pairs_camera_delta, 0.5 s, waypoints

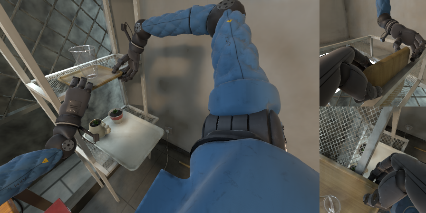R -198 -155 596, -73 68 -6, 19 29 94, 24, tips 17 25 124, 25 67 125, 6 64 125, -14 67 121. L -285 -68 489, -32 -51 80, -42 83 36, 22, tips 17 -27 124, 25 -65 125, 6 -66 125, -14 -66 121. Camera 1396, 0 -78 -62

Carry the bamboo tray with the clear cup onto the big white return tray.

R: position x=+0 y=+0 z=+0 rotation rx=+0.0 ry=+0.0 rz=+0.2 grip=-19 thumb thumb_x=+0 thumb_y=+10 thumb_z=+0 index index_x=+0 index_y=-9 index_z=+0 middle middle_x=+0 middle_y=-12 middle_z=+0 ring ring_x=+0 ring_y=-8 ring_z=+0 | L: position x=+0 y=+0 z=+0 grip=-15 thumb thumb_x=+0 thumb_y=-11 thumb_z=+0 index index_x=+0 index_y=+1 index_z=+0 middle middle_x=+0 middle_y=+10 middle_z=+0 ring ring_x=+0 ring_y=+10 ring_z=+0
